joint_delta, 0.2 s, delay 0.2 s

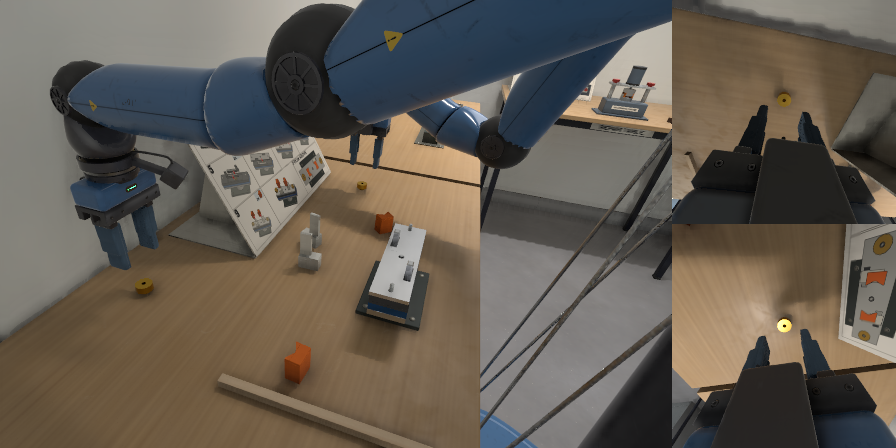R joints 25 14 99 0 -113 -115, 468 -397 78, 0 1 -100, 100 -1 0, 46. L joints -10 54 31 0 -85 8, 696 110 82, -1 0 -100, -2 -100 0, 45. Torso joints 692. Base. Camera 292 459 426, 23 -82 -52, -95 -30 6

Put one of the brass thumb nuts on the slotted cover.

R500502501499498500500 L500499507500495500500 T495
